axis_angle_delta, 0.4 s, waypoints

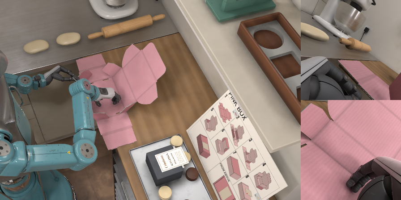R 481 58 928, 2 7 -100, 100 -2 2, 50, tips 16 15 125, 21 79 125, 4 79 125. L 385 257 901, 83 -50 -26, -51 -86 0, 0, tips 13 -45 123, 21 -49 125, 3 -48 124. Base. Camera 242 -851 2353, 25 50 -83, 93 -37 6

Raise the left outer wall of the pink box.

right position: 0.0 -0.1 -0.4; rotation: 0.16 0.89 -0.42 0.1; gripper: 5.0; thumb: 0.0 -0.1 0.0; index: 0.0 0.0 0.0; middle: 0.0 0.0 0.0
left position: 1.7 -0.1 -1.9; rotation: 0.11 0.95 -0.28 0.2; thumb: 0.5 -2.1 -1.0; index: -0.2 1.5 -0.7; middle: 0.1 0.5 -0.3
base: 0.0 0.0 0.0
